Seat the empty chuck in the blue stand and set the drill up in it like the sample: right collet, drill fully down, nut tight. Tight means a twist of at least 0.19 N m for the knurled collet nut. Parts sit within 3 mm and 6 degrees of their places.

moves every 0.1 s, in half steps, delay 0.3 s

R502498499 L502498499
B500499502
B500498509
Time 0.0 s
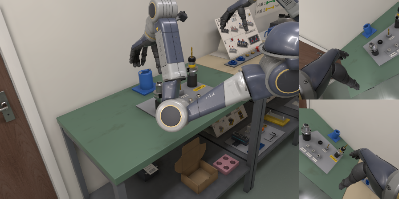C529 R590574547498600500422499563096t515488623i521606624m504606625r487607622l472604602e669576530 L491581463500600500559500420096t515512623i521394624m504394625r487393622l472396602e508595402

B500495517
R502500496 B501493526
B501491534
B501489542
B501486549
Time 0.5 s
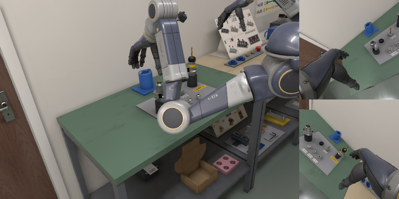C529 R585574546498600500419499559096t515488623i521606624m504606625r487607622l472604602e665576533 L490580457500600500563500423096t515512623i521394624m504394625r487393622l472396602e510595398

B501485556
B501483562
B502482567
B502481571
L502500499 B502480575
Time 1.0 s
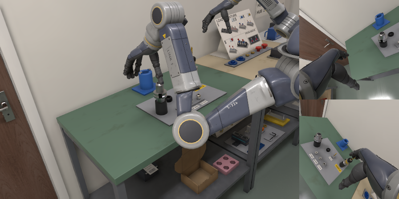C529 R564574540498600499409499542096t515488623i521606624m504606625r487607622l472604602e645576543 L489580434500600500577500437096t515512623i521394624m504394625r487393622l472396602e520595379

B503479578
B503478580
B502478581
B502478581
B503478580
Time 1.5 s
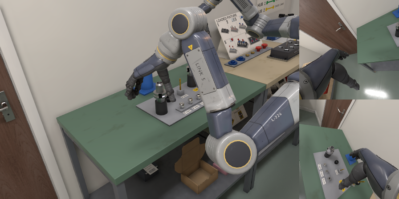C529 R537574524499600499401499514096t515488623i521606624m504606625r487607622l472604602e613576550 L495581400500600500592500462096t515512623i521394624m504394625r487393622l472396602e541595357

B503479578
B502480575
B502481571
B502482567
B501483561
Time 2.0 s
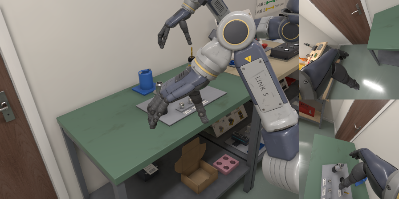C529 R515574499499600499401499484096t515488623i521606624m504606625r487607622l472604602e580576547 L512581369500600500600500491096t515512623i521394624m504394625r487393622l472396602e569595341

B501485555
B501487549
B501489542
B501491534
B501493526
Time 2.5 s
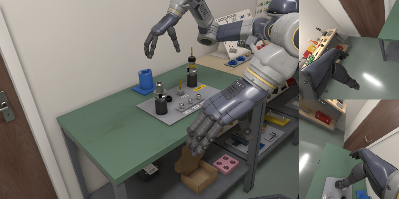C529 R504574477500600498408499462096t515488623i521606624m504606625r487607622l472604602e556576538 L531580350500600500599500514096t515512623i521394624m504394625r487393622l472396602e592595335

B500495517
B500498508
hold
hold
hold
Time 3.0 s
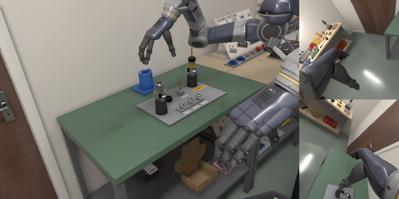C529 R501574468500600498411499454096t515488623i521606624m504606625r487607622l472604602e548576533 L539581343500600500597500523096t515512623i521394624m504394625r487393622l472396602e601595334

hold
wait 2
Rr500498500
Ri501500500m501500500r500475500l501490505
Ri502500500m502500500r501445484l504460505
Ri502500500r502442458l507438483
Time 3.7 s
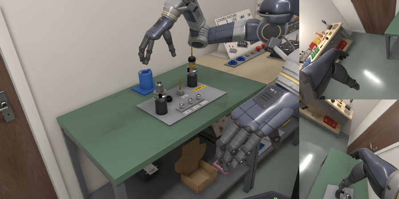C529 R501574468500600498411499454096t515488623i521606624m504606625r487607622l472604602e548576533 L539581343500600500597500523096t515512623i521394624m504394625r487393622l472396602e601595334

Rr502465448l506450456
Rr501489468l503478457
Rl500499478
Rr501500498l500501494
R503500505498502501500r501500498l501500498
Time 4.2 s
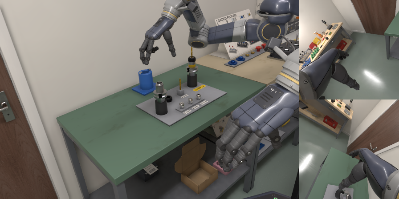C529 R501574468500600498411499454096t515488623i523605624m506606625r489540574l479537575e548576533 L539581343500600500597500523096t515512623i521394624m504394625r487393622l472396602e601595334

R501504522496512500500r500500498l501500498
R501508538492524502500r500500498
R502516547489532502500r500500498l500500499
R501524550488534503500r500500498l500500499
R501530550488536503500
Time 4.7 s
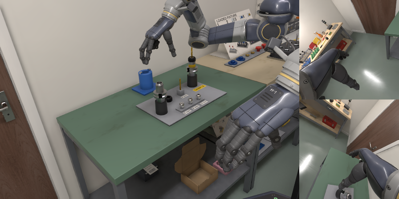C529 R501575471499600496409498460096t515488623i523606624m506606625r490540569l479538561e550578536 L539581343500600500597500523096t515512623i521394624m504394625r487393622l472396602e601595334

R502534547488536503500
R500536544489536502500
R502536543489536502500e532538516
R503536542488534503500e534536515
R503538542488534503500i500497501e534538511
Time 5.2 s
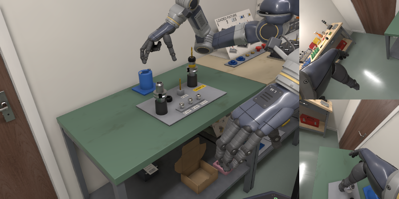C529 R500583483494599485401493493096t515488623i523606624m506606625r490540567l479539560e558590542 L539581343500600500597500523096t515512623i521394624m504394625r487393622l472396602e601595334

R501540541489536502500t500506502i500495502m500497501r500501499l500501499
R501540541489536502500t500504501i500494501m500496500
R501540538488536503500t500505501i500496500m500496500
R501538538488536503500t500505500i501494499m500492499
R504538539489534502500t500505500m500496500
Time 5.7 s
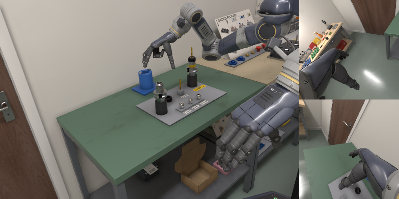C529 R499594495486596477404492528096t515491624i523602626m506605626r490540566l479539560e568601545 L539580343500600500597500523096t515512623i521394624m504394625r487393622l472396602e601595334

R503540542489534502500t500505500i500496498m500492500
R503538542488536503500t500505500e531532494
R502536540488536503500t500505500i500495500m500491500e528526493
R502528536489530502500t500505500i500495500m501495500
R501520530493522500500t500505500i500495500m501495500
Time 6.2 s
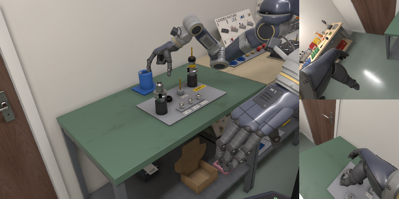C529 R499605506475593473419496559080t515499624i524592625m506595625r490540566l479540559e577612543 L539581343500600500597500523096t515512623i521394624m504394625r487393622l472396602e601595334

R501510518497512499500t500505500i500498500
R503502505500504500500t500509500i500496500m500495499
Rt499500500i500499500m500499500
Rt500499500i500501500
hold
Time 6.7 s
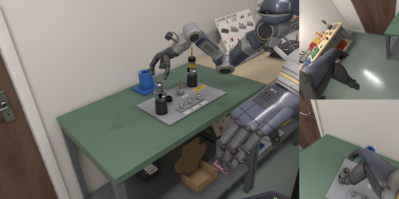C529 R498610513469591472433500575065t515507624i523586625m507586625r490540566l479540559e581616542 L539581343500600500597500523096t515512623i521394624m504394625r487393622l472396602e601595334

Ri500501500
hold
R503498501
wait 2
R503500501
R503512501
R503528498t500501500m500499500
R503538498t500505500i500497500m500497500
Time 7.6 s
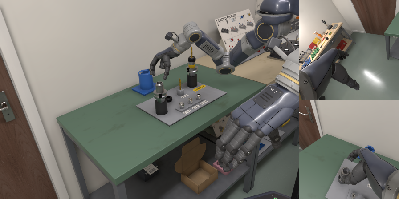C529 R498610513469591472433500575064t515507624i524586625m507586625r490540566l479540559e581616542 L539581343500600500597500523096t515512623i521394624m504394625r487393622l472396602e601595334

R503544498498500501500t500503500
R503546501t500507500i500496500m500496500
R503542501t500511499i500494500m500494499r500500497l500500497e526520489
R503532501t500502500i500498500m500498500r500499500l500499500
R500522500t500496500i500501500m500502500r500500501
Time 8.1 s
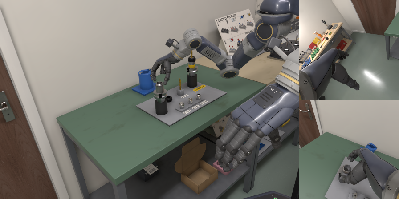C529 R499620512469590471433500574058t515511625i523584625m507583625r490540566l479540559e588622538 L539581343500600500597500523096t515512623i521394624m504394625r487393622l472396602e601595334

R502510499l500500502
R503502501
hold
Rt500505500i500496500m500496500
Rt500513500i500488500m500488500
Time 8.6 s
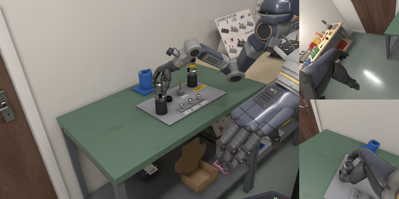C529 R499626512469590471433500574055t515512624i524582625m507582625r490540566l479539559e591625536 L539581343500600500597500523096t515512623i521394624m504394625r487393622l472396602e601595334

Ri500488500m500488500
Rt500511500i500488500m500488500
Rt500501500i500499500m499500500
Rt501516495i499494498m499494497r500500498l500500498
Rt503532489i498487496m499488495r500500497l501500497
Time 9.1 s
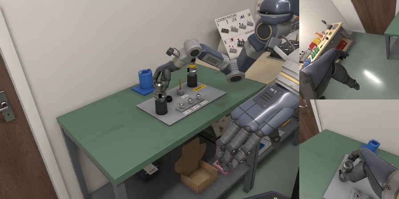C529 R499626513468590471433500575033t515522625i524570626m507570626r490540566l478539560e591625537 L539581343500600500597500523096t515512623i521394624m504394625r487393622l472396602e601595334

Rt504537485i498482494m500483493r500500497
Rr500500497l501501497
Rt504537484i498478493m499480492r500500497
Rr500500497l500500498
Rr500500497l500500498
hold
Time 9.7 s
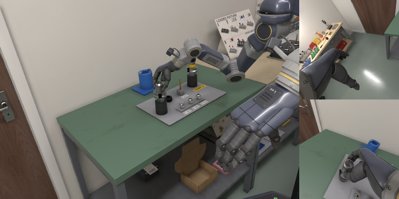C529 R499626513469590471433500575030t515525624i524570625m507570625r490540562l479540556e591625536 L539581343500600500597500523096t515512623i521394624m504394625r487393622l472396602e601595334

R503496501r500501497l500501498
R503480501
R502460499
R502434499r499501499l500501499
R505412501501502502500e452456528
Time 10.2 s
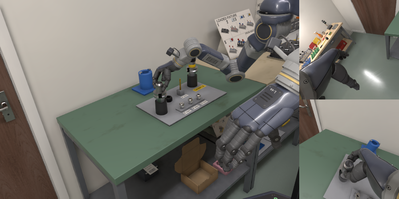C529 R499626513469591471433501575029t514525624i525569625m505570625r491541557l479541552e591624537 L538581343500600500597500523096t515512623i521394624m504394625r487393622l472396602e601595334

R506404503501508502500e442446527
R504402502501514502500t507538484r500501499l500500499e433440520
R501398506500520500500e427434517
R500392516500524500500e426424513
R497394527500524500500e439412519
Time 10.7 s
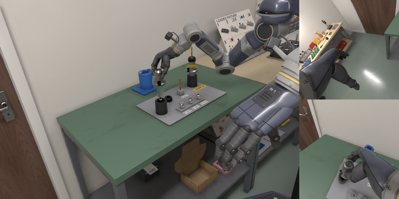C529 R499605513467590474438500578029t513525624i525569625m505570625r490542556l478542551e577613542 L539580344500600500597500523096t515512623i521394624m504394625r487393622l472396602e601595334

R493400541500524500500e468392544
R491416561501524502500e500384560
R489434580501526502500e523396560
R484460592500526500500e533414550
R480482597500524500500e539438540
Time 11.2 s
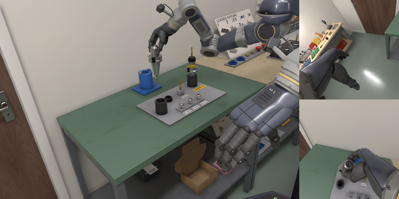C529 R496580523462591482457500590029t514525624i525569625m505570625r490543556l478542551e566587551 L538581343500600500597500523096t515512623i521394624m504394625r487393622l472396602e601595334

R480502597501524502500e530468524
R481514594501524502500e519492512
R481524592503524501500e510504506
R482528589503524501500e505510501
R484534588501526502500e502512499
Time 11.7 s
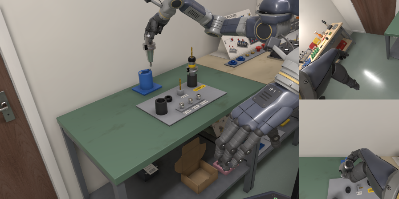C529 R489579550459591491480501598029t514525624i525569625m505570625r490543556l478542551e574573560 L538581344500600500597500523096t515512623i521394624m504394625r487393622l472396602e601595334

R483536586501526502500e495508496
R483536579503524501500e488510491
R484532569503520501500t508538484i496478493m501480492r500501500e483514487
R490522550503514501500
R496510530503510501500
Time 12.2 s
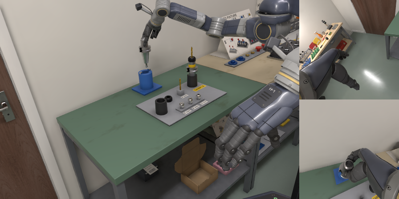C529 R482591575458591501503501600029t514525624i525569625m505570625r490543556l478542551e574576560 L538580344500600500597500523096t515512623i521394624m504394625r487393622l472396602e601595334

R502498511
Rt506537484m500482492
R504488495501500502500
Rt505537485i496479493m499482493
hold
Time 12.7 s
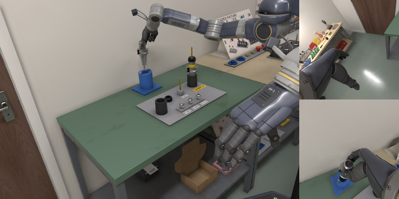C529 R480596584458591505511500599030t516525624i524569625m506569625r490543556l478542551e572578558 L538580344500600500597500523096t515512623i521394624m504394625r487393622l472396602e601595334

hold
R506488494
hold
hold
R507488496
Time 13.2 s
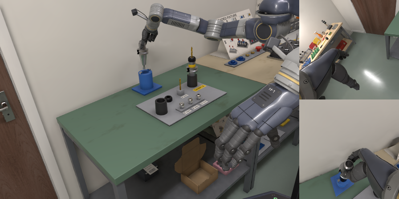C529 R480595583458591505511500599030t516525624i522569625m505569625r490543556l478542551e572578558 L538580344501600500597500523096t515512623i521394624m504394625r487393622l472396602e601595334

hold
hold
R504508495502494496500
R501530495506488494500
R502546496504490495500t504536485i498479493
R505552497
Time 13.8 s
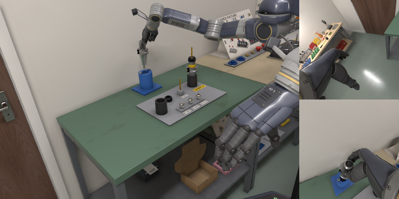C529 R480595583458591505511499599030t516525624i522569625m505569625r490543556l478542551e572578558 L538580344500600500597500523096t515512623i521394624m504394625r487393622l472396602e601595334

R505554497e507528496
R505554497e507526496
R506544499e506524494
R505536497e503520494
R505522497e501514495
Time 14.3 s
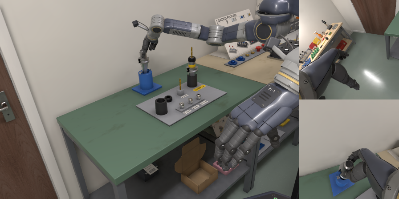C529 R479612583461592505505497600030t516524624i522569625m505569625r490543556l478542551e575587558 L538580344500600500597500523096t515512623i521394624m504394625r487393622l472396602e601595334

R505512497t503536485e500510496
R505508497e499504498
R505512497t502528491i499484496m500486495e499502498
R503504498t501510498i500495499m501495499
Rt501499500i500501500m500501500
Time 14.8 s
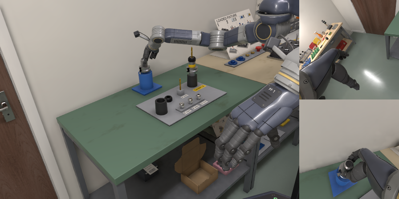C529 R479622583461592505505497600030t515525624i522569625m505569625r490543556l478542551e576591556 L538581344500600500597500523096t515512623i521394624m504394625r487393622l472396602e601595334

R502496496t501498500i499502500m500502500
R502496496t501498500i499503500m500503500
Rt501497500i499504500m500503500
Rt500489499i500512499m500512499r500498503l500499504
Rt500488500i501511500m501512500r500499503l500499503
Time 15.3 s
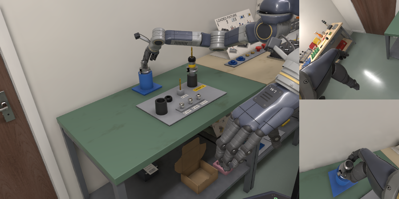C529 R479623583460592505505497600035t515522624i522572626m505572626r490543556l478542551e576591556 L539581344500600500597500523096t515512623i521394624m504394625r487393622l472396602e601595334

Rt500492500i501506500m501507500r500498506l501498505
Rt500497500i501501500r500499504l501499502
Rl500500502
R503500501r500500502l500500502
Rr500500502
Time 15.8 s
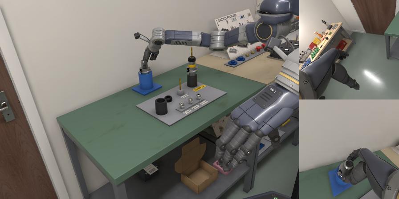C529 R479623582461592505505497600059t515510624i523584626m506584626r490541561l478540555e576591556 L539581343500600500597500523096t515512623i521394624m504394625r487393622l472396602e601595334

Rr500500502
R503498501r500500502l500500502
hold
Rl501500501
R503488498r500499501l501500501
R503468498
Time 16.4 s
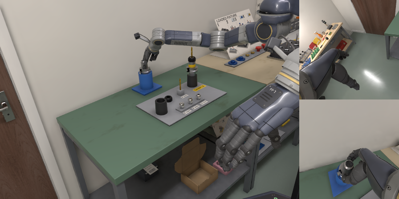C529 R480623583461592505505497600058t515510624i523583625m506584626r490541565l478539559e576591556 L539581343500600500597500523096t515512623i521394624m504394625r487393622l472396602e601595334

R509450492
R519440480
R538448462e517490513
R559468438500498500500e531506514
R573490423e538522510
R576502419497498499500e537530504
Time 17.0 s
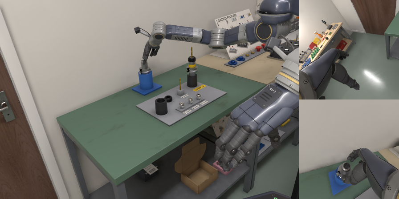C529 R482612580460592505505497600058t515510624i523583625m506584626r490540566l479539560e578588559 L538581343500600500597500523096t515512623i521394624m504394625r487393622l472396602e601595334

R576512419t500499500i500502500m500501500e531534498
R575520422497498499500e530534496
R573526423t500495500i500505500m500505500e528536493
R573530423e525538488
R572536424498498497500t500493500i500506500m500506500e523540484
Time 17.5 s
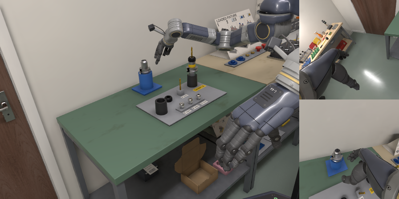C529 R502611559460592504504497600059t515510624i523584625m506584626r490540566l479539560e588596560 L539581343500600500597500523096t515512623i521394624m504394625r487393622l472396602e601595334

R570544425496498498500e525538483
R567552429497498499500t500494500i500506500m500506500e527522494
R563560433e522502506
R557566439499498498500t500494500i500505500m500506500e518502503
R551570448e519516493
